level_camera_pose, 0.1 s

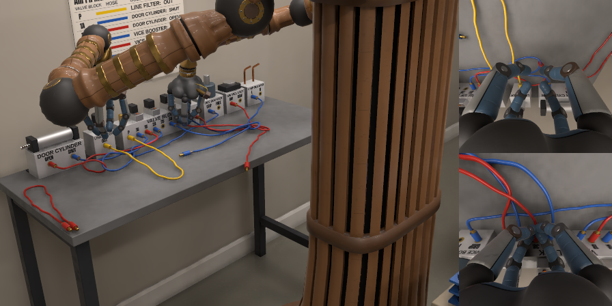R -191 713 1962, -12 98 13, -99 -13 3, 0, tips 0 -7 179, 12 1 180, 4 10 176, -12 -3 175. L -402 618 1639, -3 100 3, -4 3 -100, 33, tips 0 26 179, 26 0 179, 0 -27 179, -27 0 179. Base. Camera 766, -2 40 92, 100 4 0
R452678741488598513401487503000t500500500i500500500m500500500r500500500 L399654660497600503496503400033t500500500i500500500m500500500r500500500 B500500500

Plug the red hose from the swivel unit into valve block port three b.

R451678742487598514401486503000t500528479i459499467m496468474r529503478
